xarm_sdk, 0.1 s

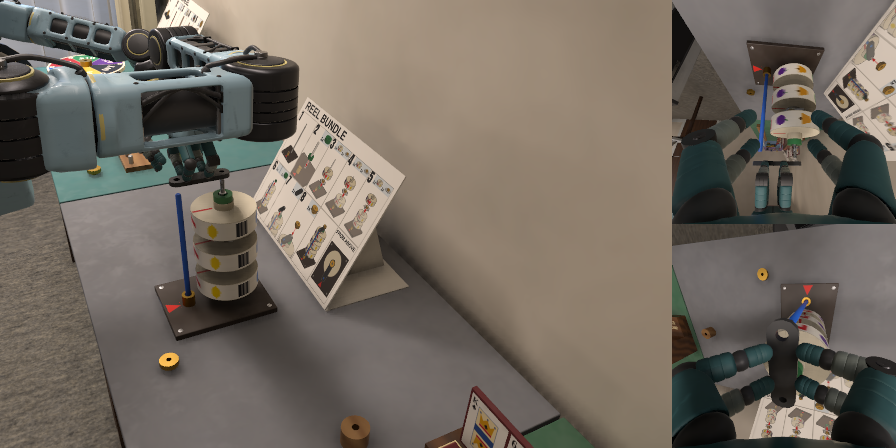R 387 -28 265, -6 -25 -97, 25 93 -26, 19, tips 19 -17 107, 19 18 109, -19 18 109, -19 -17 108. L 432 114 244, -12 -67 -73, 99 -17 0, 56, tips 18 36 131, 19 -36 131, -19 -35 131, -19 35 131. Base. Camera -70 -842 768, 59 61 -53, 74 -67 5
right.set_servo_cartesian([387.2, -28.2, 264.9, -165.0, 0.2, 165.3])
right.set_gripper_position(145)
right.move_thumb(18.6, -17.3, 107.4)
right.move_index(18.6, 18.0, 108.6)
right.move_middle(-18.6, 18.0, 108.7)
right.move_ring(-18.6, -17.3, 107.9)
left.set_servo_cartesian([431.7, 114.3, 244.0, -179.9, 43.0, 80.2])
left.set_gripper_position(424)
left.move_thumb(18.3, 35.8, 130.9)
left.move_index(18.6, -36.2, 130.6)
left.move_middle(-18.6, -35.5, 130.7)
left.move_ring(-18.6, 35.4, 130.7)
base.move(0.0, 0.0, 0.0)

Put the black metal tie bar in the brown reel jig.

right.set_servo_cartesian([386.4, -29.1, 260.3, -166.1, 0.2, 165.2])
right.set_gripper_position(30)
right.move_thumb(18.6, -13.7, 105.0)
right.move_index(18.6, 13.6, 106.2)
right.move_middle(-18.6, 14.3, 106.9)
right.move_ring(-18.6, -13.2, 105.6)
left.set_servo_cartesian([431.7, 114.4, 244.0, -179.9, 43.0, 80.2])
left.set_gripper_position(426)
left.move_thumb(18.3, 35.9, 130.9)
left.move_index(18.6, -36.2, 130.5)
left.move_middle(-18.6, -35.7, 130.8)
left.move_ring(-18.6, 35.6, 130.8)
base.move(0.0, -0.1, 0.0)
